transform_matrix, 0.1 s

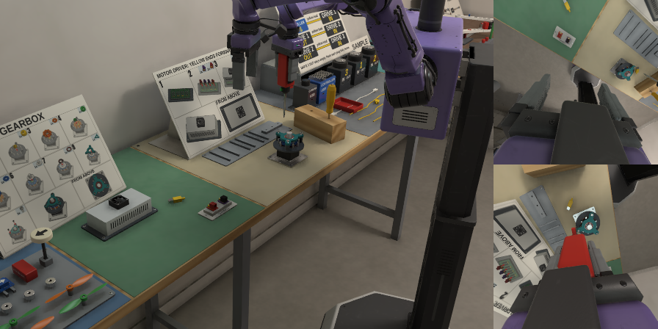R 459 -90 273, -1 -1 -100, -86 52 0, 46. L 481 251 374, 0 0 -100, 0 -100 0, 94. Base. Camera 31 1603 895, 27 -83 -48, -95 -32 2
right matrix: -0.518 -0.855 -0.006 0.459 -0.855 0.518 -0.007 -0.090 0.010 0.002 -1.000 0.273; gripper: 0.046
left matrix: 1.000 0.000 0.000 0.481 0.000 -1.000 0.001 0.251 0.000 -0.001 -1.000 0.374; gripper: 0.094
base: 0.000 0.000 0.000

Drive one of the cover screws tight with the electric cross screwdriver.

right matrix: -0.518 -0.855 -0.002 0.441 -0.855 0.518 -0.001 -0.027 0.002 0.001 -1.000 0.272; gripper: 0.036
left matrix: 1.000 0.000 0.000 0.481 0.000 -1.000 0.000 0.251 0.000 0.000 -1.000 0.374
